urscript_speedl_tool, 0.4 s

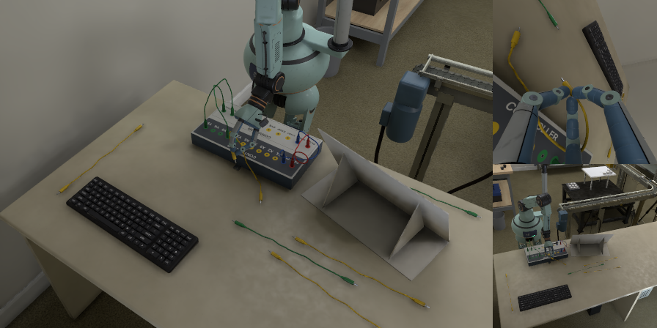R -48 1031 1079, -48 63 -61, -88 -38 29, 7, tips 0 -18 147, 10 -2 142, -6 -2 140. Base. Camera 1147, 0 71 70, 100 0 0

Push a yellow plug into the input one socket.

speedl(in_tool([0.017, -0.040, -0.055, 0.51, 0.22, -0.94]), a=5)
rq_move(239)
set_thumb([0.000, 0.000, 0.000])
set_index([0.000, 0.000, 0.000])
set_middle([0.000, 0.000, 0.000])
set_base([0.000, 0.000, 0.000])
